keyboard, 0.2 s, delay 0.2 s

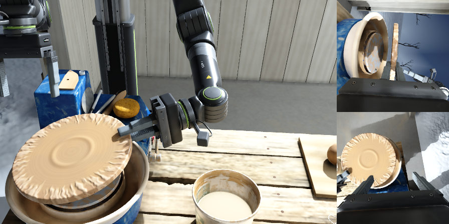R -298 403 649, 4 94 -33, -98 10 18, 110. L -91 479 593, -92 15 -35, -14 -99 -5, 12. Camera 665, 0 58 82, 100 0 0

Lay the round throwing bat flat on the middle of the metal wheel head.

L> f9 w1 x12
